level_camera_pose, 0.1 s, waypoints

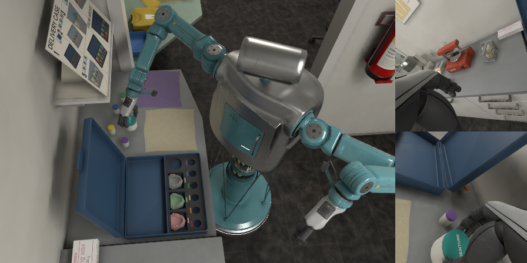R -258 1374 931, -1 100 0, -56 0 -83, 48, tips 16 14 124, 21 77 125, 4 77 125. L 364 1035 339, 0 100 0, 71 0 71, 96, tips 15 12 123, 21 -106 124, 4 -106 125. Base. Camera 1454, 3 84 54, 100 -4 0
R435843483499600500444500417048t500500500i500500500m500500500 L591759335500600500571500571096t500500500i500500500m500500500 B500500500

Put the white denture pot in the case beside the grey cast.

R443838473500600500444500417034t502527494i499483496m501490497
